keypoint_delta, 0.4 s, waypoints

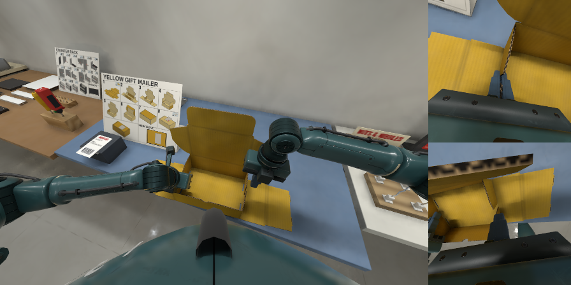R 127 429 251, -12 99 3, 96 12 -25, 0. L -117 512 320, 14 84 52, 97 0 -26, 3. Base. Head 0 45. Camera 539, 0 71 71, 100 0 0

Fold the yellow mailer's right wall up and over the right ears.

R620527464460487510459494511 L490505502510497499519500497 B500500500 E499500
